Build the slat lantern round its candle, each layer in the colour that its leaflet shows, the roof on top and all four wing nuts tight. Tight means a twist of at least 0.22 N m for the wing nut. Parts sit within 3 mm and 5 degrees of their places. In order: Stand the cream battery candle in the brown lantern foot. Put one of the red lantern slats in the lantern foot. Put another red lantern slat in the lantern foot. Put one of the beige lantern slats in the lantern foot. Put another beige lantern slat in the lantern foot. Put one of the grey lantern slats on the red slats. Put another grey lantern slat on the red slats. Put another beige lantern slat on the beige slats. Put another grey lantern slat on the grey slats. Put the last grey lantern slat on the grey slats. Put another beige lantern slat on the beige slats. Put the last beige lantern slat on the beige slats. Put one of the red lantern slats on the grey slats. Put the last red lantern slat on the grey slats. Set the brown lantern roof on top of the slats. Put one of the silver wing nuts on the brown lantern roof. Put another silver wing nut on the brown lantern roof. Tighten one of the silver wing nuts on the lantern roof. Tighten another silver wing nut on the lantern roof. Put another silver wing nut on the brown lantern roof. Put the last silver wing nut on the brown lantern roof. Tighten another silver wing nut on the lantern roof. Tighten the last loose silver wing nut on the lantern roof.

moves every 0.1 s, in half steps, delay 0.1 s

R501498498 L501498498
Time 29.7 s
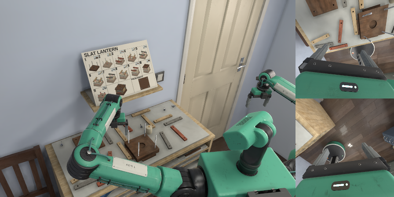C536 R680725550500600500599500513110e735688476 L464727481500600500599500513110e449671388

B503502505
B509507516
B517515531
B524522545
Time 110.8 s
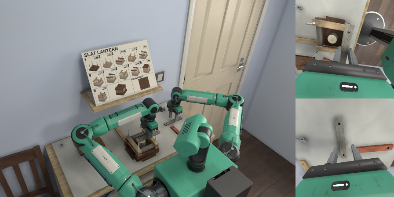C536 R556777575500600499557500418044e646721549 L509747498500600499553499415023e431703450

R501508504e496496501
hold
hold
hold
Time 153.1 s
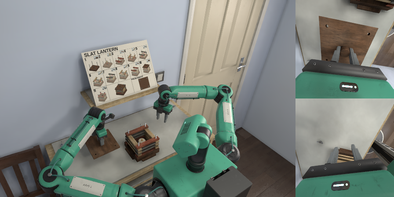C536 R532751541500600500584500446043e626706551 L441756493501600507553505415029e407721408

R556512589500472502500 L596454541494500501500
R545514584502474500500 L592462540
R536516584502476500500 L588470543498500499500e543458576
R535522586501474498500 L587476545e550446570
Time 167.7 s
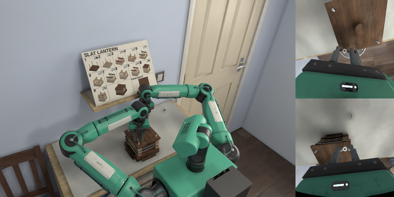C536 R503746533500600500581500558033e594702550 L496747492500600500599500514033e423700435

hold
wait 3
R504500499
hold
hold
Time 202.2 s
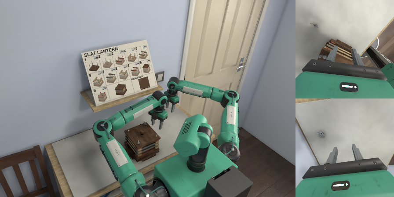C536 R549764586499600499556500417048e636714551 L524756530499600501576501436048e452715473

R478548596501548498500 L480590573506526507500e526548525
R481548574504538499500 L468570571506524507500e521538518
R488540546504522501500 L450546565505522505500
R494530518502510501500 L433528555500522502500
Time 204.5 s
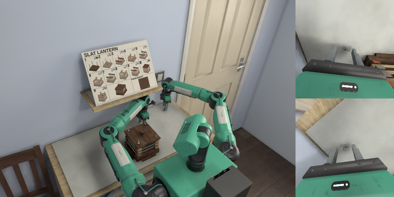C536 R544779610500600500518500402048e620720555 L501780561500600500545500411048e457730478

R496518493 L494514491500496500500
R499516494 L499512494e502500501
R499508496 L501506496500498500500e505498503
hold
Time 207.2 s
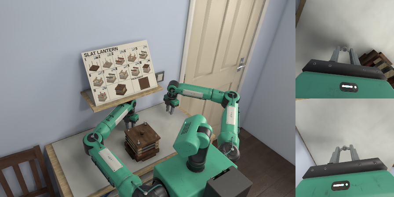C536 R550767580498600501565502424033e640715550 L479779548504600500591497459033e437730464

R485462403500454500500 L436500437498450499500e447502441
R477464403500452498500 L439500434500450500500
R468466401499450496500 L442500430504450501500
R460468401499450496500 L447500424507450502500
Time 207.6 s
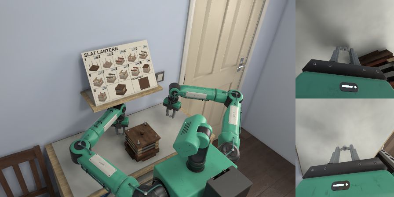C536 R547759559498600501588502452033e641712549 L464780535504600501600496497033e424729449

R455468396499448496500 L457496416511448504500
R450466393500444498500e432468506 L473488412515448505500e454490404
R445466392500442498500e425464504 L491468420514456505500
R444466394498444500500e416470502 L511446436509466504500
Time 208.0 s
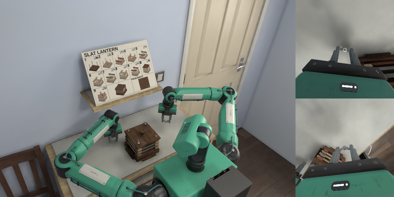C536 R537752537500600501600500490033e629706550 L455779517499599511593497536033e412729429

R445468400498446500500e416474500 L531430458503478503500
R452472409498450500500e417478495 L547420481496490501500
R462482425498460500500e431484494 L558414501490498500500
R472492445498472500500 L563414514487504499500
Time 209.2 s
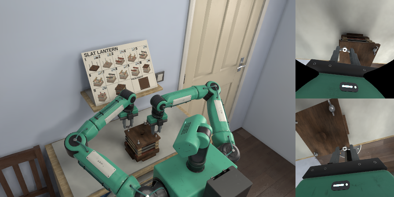C536 R521747507500600500590500544033e603698549 L479746517500600500590500544033e424710444

hold
hold
R501498498
L500498498
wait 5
R502500500
L504498499
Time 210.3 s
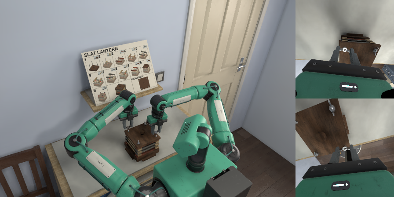C536 R521747507500600500590500544033e603698549 L479746517500600500590500544033e424711444

hold
L501498498
R501498498
R502498493 L502498493
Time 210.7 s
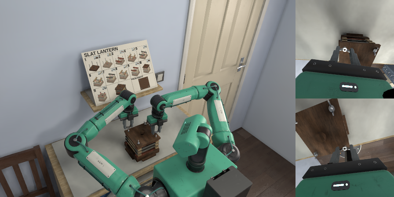C536 R521747507500600500590500544033e603699549 L479746517500600500590500544033e424711445

R505498486 L505500488
R505500485 L507502488
R502504489 L504506493
R499510496 L501510498
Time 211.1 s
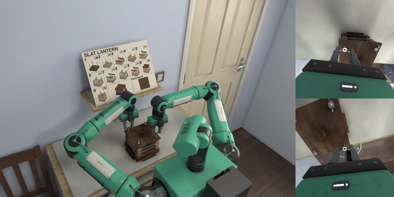C536 R522747505500600500590500544033e603698549 L480747515500600500590500544033e424711444

R500512498 L500512498
R500508498 L501508498
hold
hold
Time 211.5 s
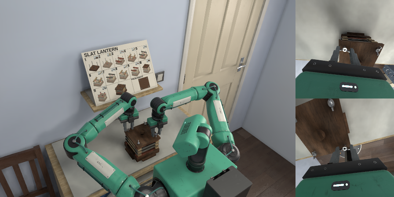C536 R521750505500600500590500544033e602699549 L480749515500600500590500544033e423712444

hold
R502502500 L502502500
R502506500 L500506498
R501510498 L500510498e497502497
R501508498 L500508498
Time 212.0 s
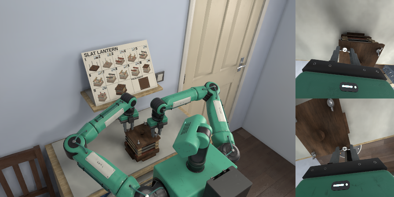C536 R521751505500600500590500544033e603700550 L480750515500600500590500544033e423713444

R501504498 L501502498
hold
hold
R501500498500500500515 L501502498500500500514
R501500498500500500508 L501502498500500500508
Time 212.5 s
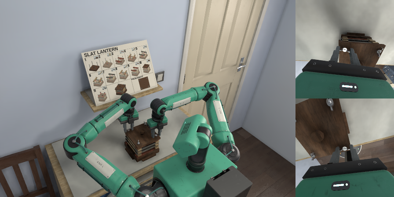C536 R521752505500600500590500544033e602700550 L480751515500600500590500544033e423712443

hold
hold
hold
hold
R500494500500474500500 L502496500500474500500
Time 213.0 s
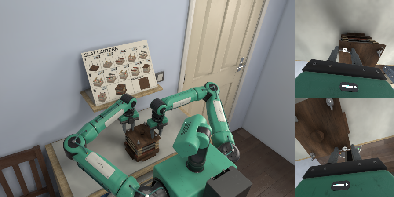C536 R521752505500600500590500544041e602701550 L480751515500600500590500544041e423713443

R500486502500428500500e495516505 L500490500500428500500
R500486500500398500500e492524508 L500488500500398500500
R500492498500390500500e488534511 L501492498500388500500
R500498498500412500478e490528509 L501496498500412500478
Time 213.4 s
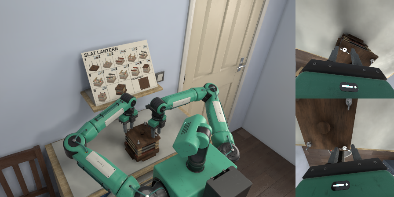C536 R521750506500600500568500573041e601703551 L480750515500600500569500572041e423710443

R502498500500458500500 L500498498500458500500
hold
hold
R501500498500528500490 L502498500500528500490
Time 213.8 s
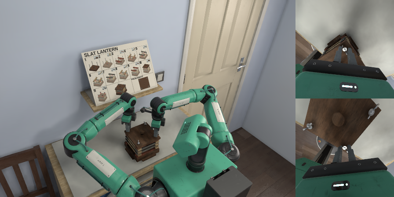C536 R521750506500600500524500597019e600707552 L480750515500600500524500597019e424707442

R501500498500574500500 L502498500500576500500
R502498500502606500500e508468490 L501498498502606500500e500520508
R502498500500618500500 L501498498502616500500
R501498498500618500500e511464487 L501498498500618500500
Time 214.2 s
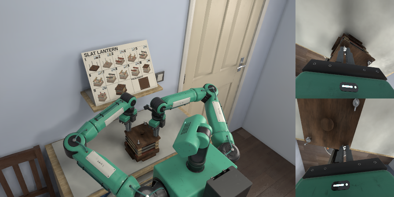C536 R521750506500600500566500575008e602703551 L480750515500600500567500574008e423710443

R501498498500618500500 L502498500500618500500
R501498498500616500500e508462484 L502498500500616500500e500518510
R501498498500616500500 L501500498500616502500e502496501
R501498498502616500500 L501500498500618500500e501490498
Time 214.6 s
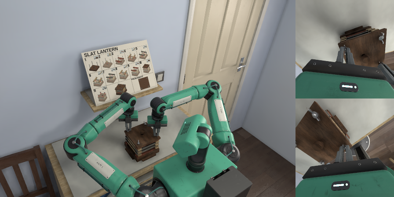C536 R521750505500600500600500494008e604694547 L480750515501600500600499494008e423715445

R501498498502616500500 L501498498500618500500
R501498498500618500500e507462480 L501498498500616500500e499512504
R501498498500618500500 L501500498500616500500e502492500
R501498498500590502500 L501500498500590500500
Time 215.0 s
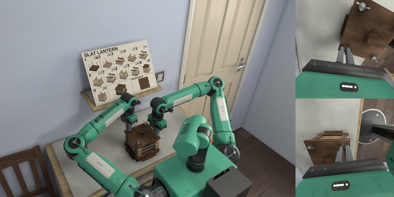C536 R521750505501600500558499418008e606686543 L480750515500600499558499418008e423714445

R501498498500542502500 L501498498500542500500
R502498500500484500533 L501498498500484500533e502492500
R502500500500426500500 L501498498500428500500
R501500498500392500500e490542525 L502498500502394501500
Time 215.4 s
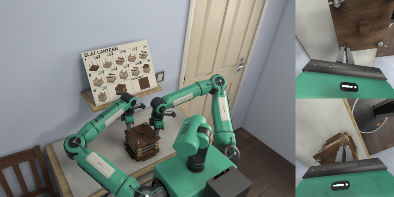C536 R521750505500600500528500404009e606682541 L480750515500600499528499404016e423713444

R502500500500384500500 L500498500500384502500
R500498498500384500500e489542521 L500498498500382500500e502478493
R500498498500382500500 L501498498500382498500
R501498498502382500500e488540519 L501496498500382500500
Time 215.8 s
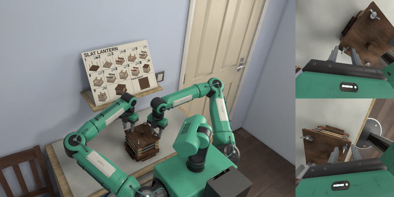C536 R521750506500600500591500458041e605691546 L480750515500600500591500458041e424708443

R502500500502384500500 L501498498500384500500
R502500500500384500500e489538515 L501498498500384500500e506474492
R500500498500384500500 L502498500500382500500
R500498498500384500500e487540513 L502496500500382500500
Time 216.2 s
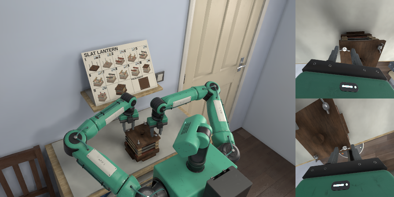C536 R521750506500600500594500534041e603700550 L480750515500600500594500534041e425703441

R501500498500384500500 L500498498500384500500
R501500498500408500478e492528508 L500498498500410500478e507478494
R501500498500456500500 L501498498502458500500
R501498498
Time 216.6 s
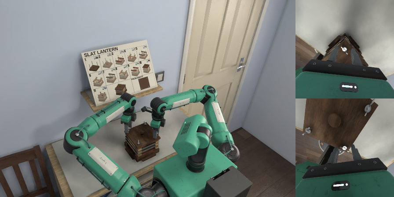C536 R521750506500600500528500596041e601707552 L480750515500600500529500596040e426697439

hold
R500498500502528500490 L500498500500528500490
R502498500502576500500 L502500500500574500500
R501498498500608500497e510468489 L501500498500606500500e495528512
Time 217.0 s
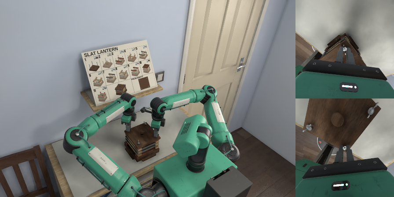C536 R521750506500600500532500595009e600707552 L480750515501600500533500595009e426697439

R501498498500616500500 L501500498500618502500
R501498498500616500504e509464487 L501498498500618500497
R500498498500616500500 L501498498500618500500
R500498498500618500500e509464486 L501500498500618500506e496526509
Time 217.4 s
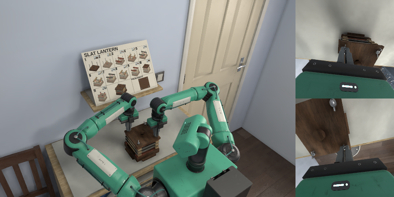C536 R521750506500600500592499539009e602699549 L480750515500600500592500538003e424703441

R501498498500618502497 L501500498500616500500
R501498498500616502500e510462481 L501498498500616500500
R500498498500616500500 L501498498500618500500
R500496498500618500504 L501498498500618500497e498520507
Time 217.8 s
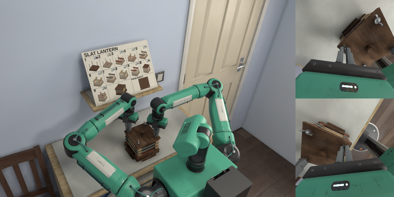C536 R521750506500600500588500452006e605690545 L480750515500600499587500452009e423709443

R500496498500618502500 L502500500500616500500
R501498498502590501500e506466480 L501500498500590500500
R502498500502542500500 L501500498500542500506
R502498500500510500497
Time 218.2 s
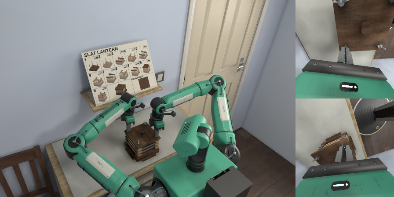C536 R521750505500600500525500403010e606682541 L480750515500600500525500403003e423713444

R502498500500500500508
L502498500500500500500
hold
hold
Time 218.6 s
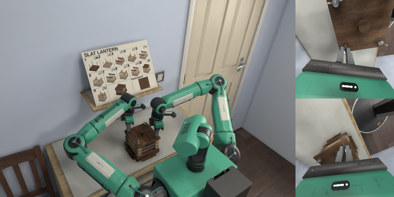C536 R521750506500600500521500402008e606682540 L480750515500600500520500402008e423713444

hold
R500500498500450500534 L501498498500450500533
R500500498500400500500e491540523 L501498498500400500500e503482495
R500498500500386500500 L500498500500384500500
R501496498500384500500e491542523 L501498498500382500500e502478493
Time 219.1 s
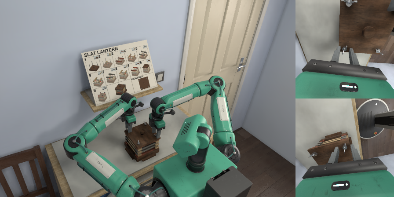C536 R521750506501600500555500416042e605686543 L480750515500600500554500416040e423711444

R501498498500382500500 L501498498500384500500
R503500497500384500500e493542520 L501498498500384500500
R501500498500384500500 L502498500500384500500
R501498498500384500500e490538517 L501498498500384500500e506474492
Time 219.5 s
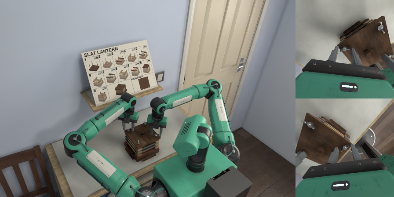C536 R521750506500600500600500491042e604695547 L480750515500600500600500490041e424707442

R501498498500384500500 L501498498500384500500
R501498498500382500500e489538513 L501498498500382500500
R500500498500382500500 L501500498500382500500
R501500498500392500478 L501498498500392500478e509474494
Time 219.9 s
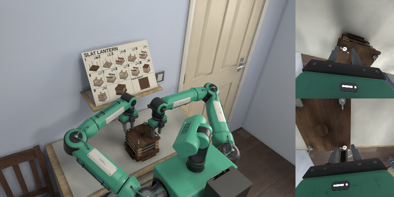C536 R521750506500600500569500572042e602703551 L480750515500600500570500572041e425701440

R501500498500434500500 L501498498502434500500
R501498498502478500500 L501496498502478501500
L501498498500496500500
R501498498500500500500
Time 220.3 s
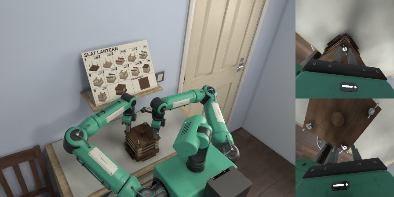C536 R521750506500600500525500597042e600708552 L480750515500600500525500597019e426697439

hold
hold
hold
R500500498500508500489 L500498498500508500490
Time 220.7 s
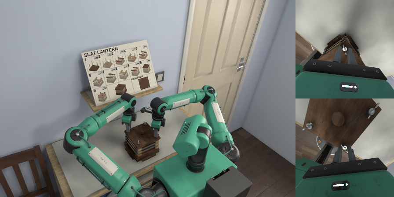C536 R521750505500600500524500597020e600708552 L480750515500600500525500597019e426697439

R500500498500550500500e503484495 L500498498500550500500
R500498498500594500500 L500498498500594500500
R502498500500614500500e510466489 L501500498500614500500e493530512
R502498500500616500500 L502500500500616500500
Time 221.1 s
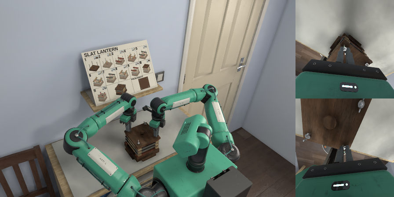C536 R521750505500600500558500581008e601705551 L480750515500600500558500581009e425700440

R501498498500618500500e509464486 L502500500500618500500e496528511
R501498498500618500500 L502500500500618500500
R501498498500616500500e508462484 L502498500502618500500e496526509
R500498498502616500500 L502498500502618500500
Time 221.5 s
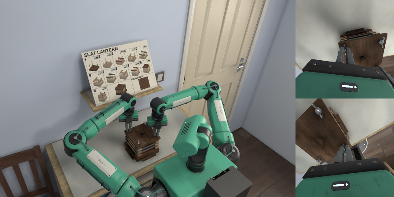C536 R521750505500600500600500506008e603697548 L480750515500600499600500505009e424706442

R500498498502616500500 L501498498500616500500
R500498498500618502500e507462480 L501498498500616500500e500522510
R500498500500618502500 L501498498500616500500
R500498500500610500500e507462478 L501500498500610500500
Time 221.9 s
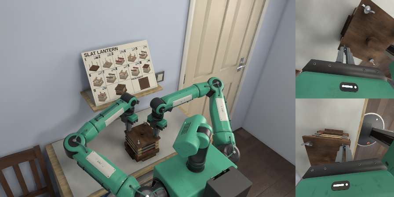C536 R521750505500600500567500426008e605688544 L480750515500600500567500426009e423711443

R500498500500568500500 L501500498500568500500
R500496500502514500533 L501500498500516500532
R502498500500452500500 L501500498500454500500e501488498
R501500498500406500500 L501500498500406500500
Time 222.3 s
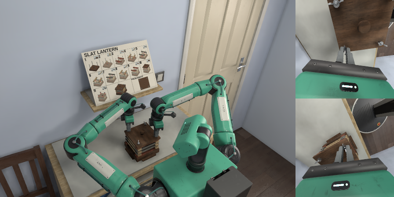C536 R521750505500600500521500402011e606682540 L480750515500600500521500402008e423714444

R501498498500386502500e493544524 L501498498500386500500
R503498497500384502500 L500498498500384500500
R504498499500382500500e493542522 L500496498500382500500e505476495
R501500498500382500500 L502498500500382500500
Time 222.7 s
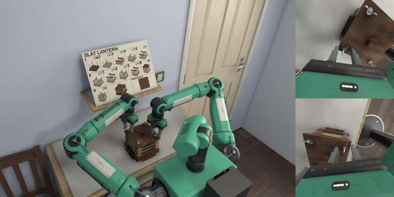C536 R521750505500600500585500448041e605691545 L480750515500600500585500447041e423710443

R500500498500384500500e488540517 L502498500500382500500e505476495
R501500498500384500500 L501500498500384500500
R501498498500384500500e489538515 L501498498500384500500e507476494
R501498498502382500500 L501498498500382500500
